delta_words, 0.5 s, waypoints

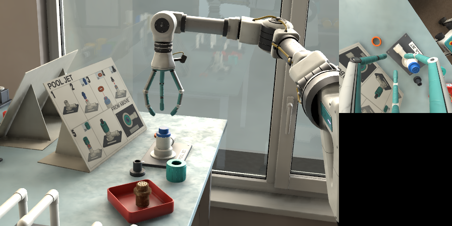R -14 504 1549, 0 100 -1, 7 -1 -100, 59, tips 0 -36 199, 31 18 199, -31 18 199. Base. Camera 638, 1 31 95, 100 -2 0

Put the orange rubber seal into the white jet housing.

R left 4 down 17 away 96 tipaway 0 open 1t500500500i500500500m500500500 B500500500
